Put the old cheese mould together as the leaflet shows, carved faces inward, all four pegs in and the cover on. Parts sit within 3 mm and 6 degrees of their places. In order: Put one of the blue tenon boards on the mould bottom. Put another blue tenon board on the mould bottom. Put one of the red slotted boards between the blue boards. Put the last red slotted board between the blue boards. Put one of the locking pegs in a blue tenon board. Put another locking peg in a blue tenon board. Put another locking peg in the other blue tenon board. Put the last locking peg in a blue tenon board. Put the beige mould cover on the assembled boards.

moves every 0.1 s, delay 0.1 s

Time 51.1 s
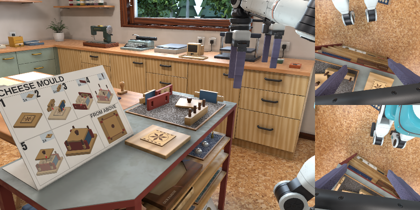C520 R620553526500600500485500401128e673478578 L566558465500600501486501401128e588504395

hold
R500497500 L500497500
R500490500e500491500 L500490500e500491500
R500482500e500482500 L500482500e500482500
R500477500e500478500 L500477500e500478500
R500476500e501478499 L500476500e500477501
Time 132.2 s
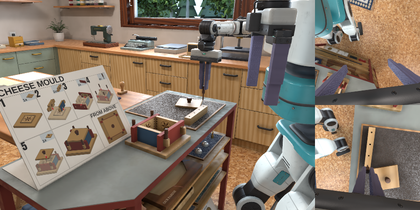C520 R552583531500600500418500558011e602518584 L556543385500600501493501400128e578500318

R482497462e454509486
R480497455e447509479
R479497453
R479497453
R479497453
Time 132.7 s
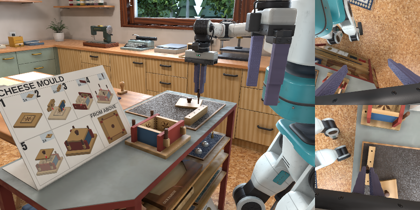C520 R541581508500600500418500557011e574523571 L556543385500600501493501400128e578500318

R479497453
R479497453
R479497453
R479497454
R479498456
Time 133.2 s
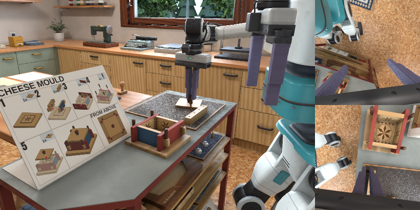C520 R530579482500600501418500557011e553524548 L556543385500600501493501400128e578500318

R483501464
R487504474
R493507487
R498509496
R500508500
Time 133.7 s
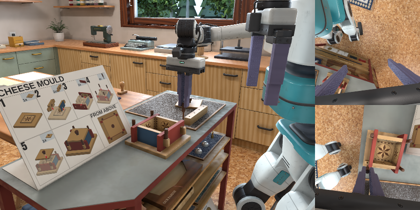C520 R523581467500600500418500557011e547525537 L556543385500600501493501400128e578500318

R500506501
hold
R500501500
hold
hold
R501505500
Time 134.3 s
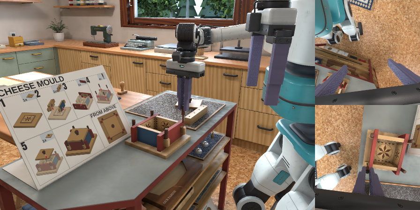C520 R523583467500600500418500557011e548526537 L556543385500600501493501400128e578500318

R501509499
R500509499
R500508500
R500508500
R500508500
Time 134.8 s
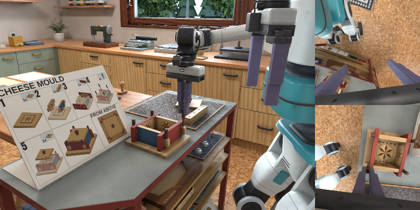C520 R523588467500600500418500557011e548528537 L556543385500600501493501400128e578500318

R500505500
hold
hold
R500506500
R500512500
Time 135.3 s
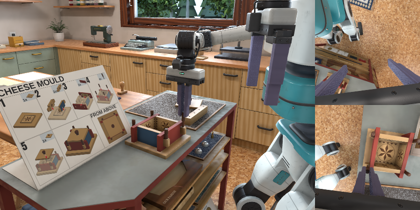C520 R523590467500600500418500557011e548529537 L556543385500600501493501400128e578500318

R500513500
R500511500
R500508500
R500505500500500500518
hold
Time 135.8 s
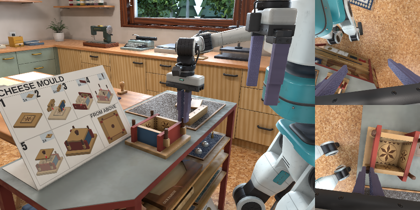C520 R523596467500600500418500557011e549532537 L556543385500600501493501400128e578500318

hold
hold
hold
hold
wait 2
R500485501
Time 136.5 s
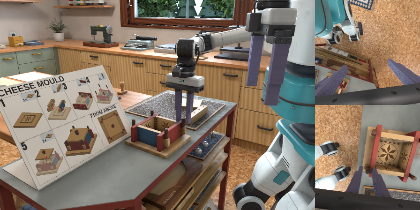C520 R523596467500600500418500557029e549532537 L556543385500600501493501400128e578500318

R500470504500499500517
R503471521500497500500
R507480540500496500500
R509490551500496500500
R510498553500495500500
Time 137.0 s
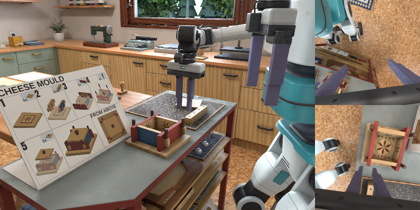C520 R525584479499600500416499554044e555526551 L556543385500600501493501400128e578500318

R510501553500494499500
R510501554500494499500
R510501555501495499500
R510500554501495500500
R510500553500495500500
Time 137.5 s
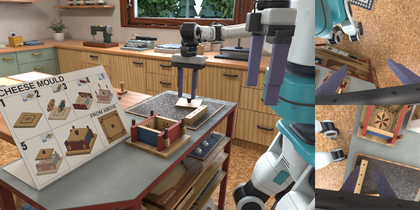C520 R531584510499600499410500545046e577523573 L556543385500600501493501400128e578500318

R510500553501495499500
R509500553501495499500
R509501553500494500500
R509501554500494500500
R509503553501495500500
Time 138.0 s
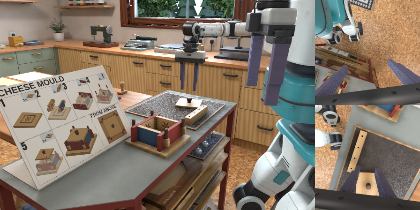C520 R536584539499600499406500535046e600519583 L556543385500600501493501400128e578500318

R509511549501495500500
R508519542501496500500
R505526527501498500500
R502528512500499500500
R500518504
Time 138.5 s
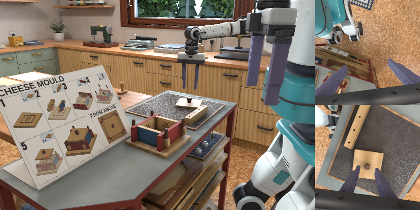C520 R540594561500600500404500528046e610517585 L556543385500600501493501400128e578500318

hold
R500500500501500500500
hold
R500501500
R500509500
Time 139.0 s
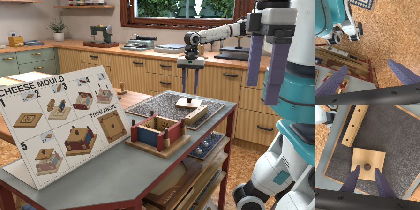C520 R540597561500600500404500528046e610518585 L556543385500600501493501400128e578500318

R501518501
R501521501
R500520500
R500515500
R500509500
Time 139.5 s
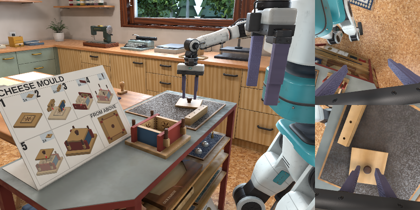C520 R540606561500600500404500528046e609520585 L556543385500600501493501400128e578500318

hold
hold
R500500500500500500460
R500500500500500500460
R500500500500500500460
hold
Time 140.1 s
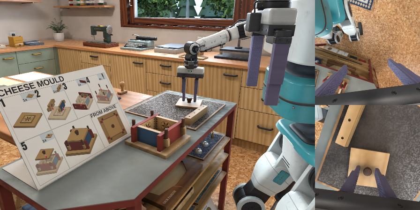C520 R540608561500600500404500528043e609520585 L556543385500600501493501400128e578500318

R500500500500500500460
R500500500500500500475
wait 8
R500485499
R500469497
R498457494500501500500
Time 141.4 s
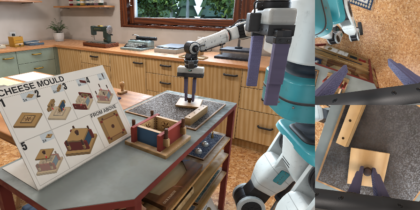C520 R540603561500600500404500528024e610519585 L556543385500600501493501400128e578500318

R496454492
R498470494
hold
hold
R499500500
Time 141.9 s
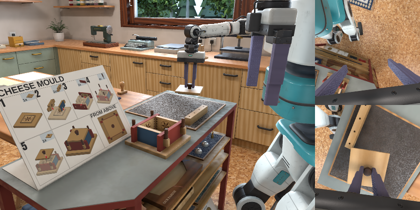C520 R539589558500600500404500529024e609517585 L556543385500600501493501400128e578500318

R499498499
R497488494500501500500
R494478486500502500500e490495500
R488478472500503500500
R483483459500504500500
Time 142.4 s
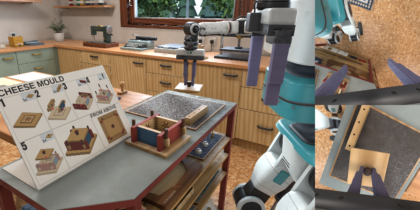C520 R537582554500600500405500531024e604516584 L556543385500600501493501400128e578500318

R481492453500504500500
R480496452500504500500
R480499452500505500500
R480500452499505501500
R480500452499504501500
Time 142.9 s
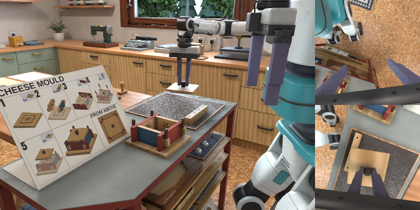C520 R526579528500600500408500539024e580520575 L556543385500600501493501400128e578500318

R479500453499504501500
R479500452500505500500
R480499452500505500500
R480499453500504501500e467498465
R479500453499504501500
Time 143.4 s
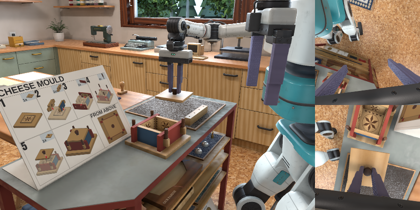C520 R515579501500600500412500547024e559522557 L556543385500600501493501400128e578500318

R479499452499505501500
R480500452500505501500
R481501453500504501500
R482503455499504501500
R485507465499503501500
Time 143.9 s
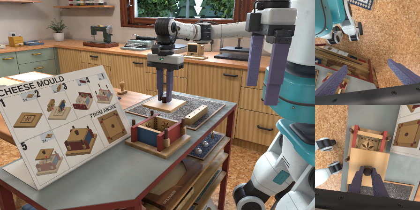C520 R504580475500600500416500555024e546521533 L556543385500600501493501400128e578500318

R489512476500502501500
R495513488
R499510496
R499507500
R500506501
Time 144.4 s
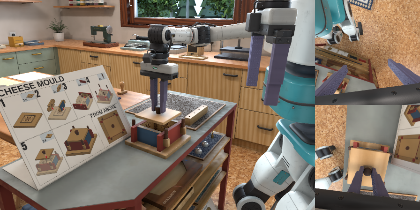C520 R500586466499600500418499557024e544524526 L556543385500600501493501400128e578500318

R500504500
hold
hold
hold
R501503500502500500500
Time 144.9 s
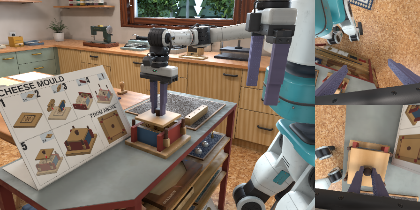C520 R500587466499600500418499557024e544524526 L556543385500600501493501400128e578500318

R501506501504500501500
R500507501504500501500
R500506500503500501500
R500504498
R501502496500500500500
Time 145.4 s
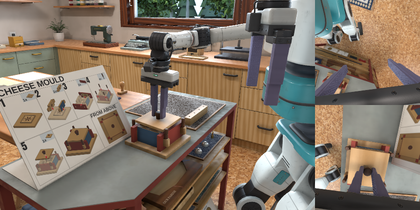C520 R500590465498600506418495557024e543525524 L556543385500600501493501400128e578500318

R501502498498500499500
R500504500497500499500
R499505502496500499500
R500504502496500500500
hold
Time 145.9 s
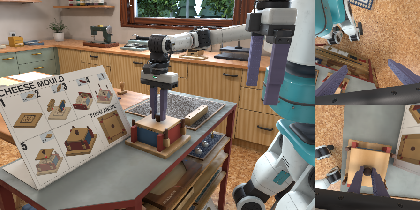C520 R500593465499600500418499557024e544527526 L556543385500600501493501400128e578500318

hold
R500500500
hold
R500501500500500500523
hold
hold
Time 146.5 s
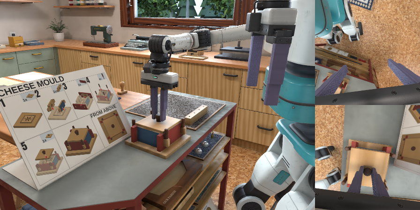C520 R500593466499600500418500557030e545527526 L556543385500600501493501400128e578500318

hold
hold
hold
R500497500500500500512
R500484500
R501470500
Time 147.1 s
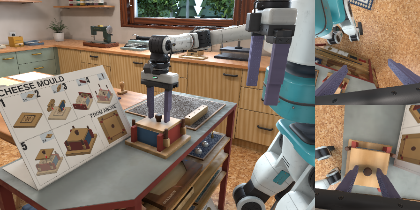C520 R500592466499600500418500557059e544526527 L556543385500600501493501400128e578500318

R508460499
R517458498
R524468497
R527482496
R517493497
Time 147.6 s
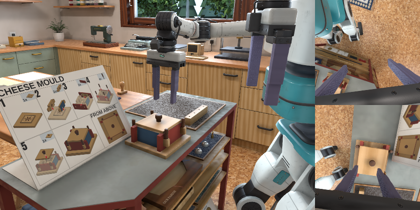C520 R509573464499600500418499557059e544518530 L556543385500600501493501400128e578500318

R505499500
hold
hold
hold
hold
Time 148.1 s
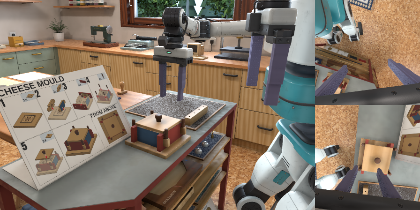C520 R511572464499600500418499557059e544518530 L556543385500600501493501400128e578500318

hold
hold
hold
hold
hold
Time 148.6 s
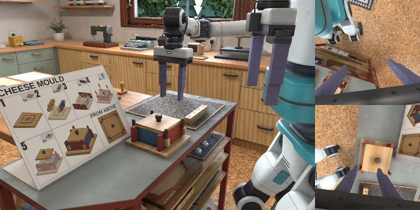C520 R511572464499600500418499557059e544518530 L556543385500600501493501400128e578500318

hold
hold
hold
hold
hold
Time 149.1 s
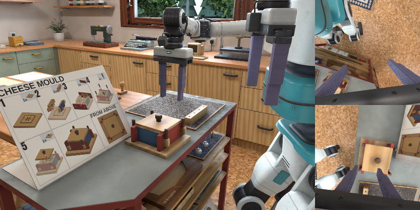C520 R511572464499600500418499557059e544518530 L556543385500600501493501400128e578500318

done
